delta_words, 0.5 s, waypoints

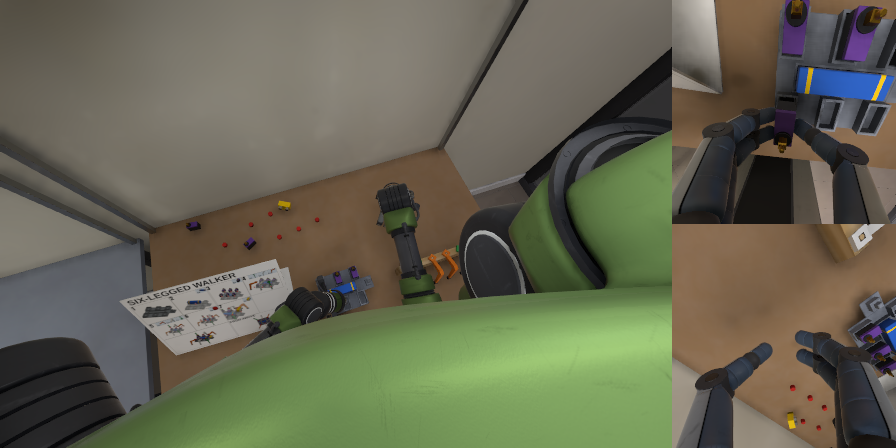R 164 834 372, -2 100 -4, -28 -4 -96, 25, tips 0 -22 146, 12 21 147, -12 21 147. L -22 922 82, -5 100 -2, 95 5 31, 15, tips 0 17 145, 12 -15 146, -12 -15 146. Base. Camera 1006, 0 93 38, 100 0 0

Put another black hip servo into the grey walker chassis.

R right 0 tipaway 0 open 1t500500500i500500499m500500499 L left 1 down 14 away 1 close 14t500491497i500508497m500508497 B500500500
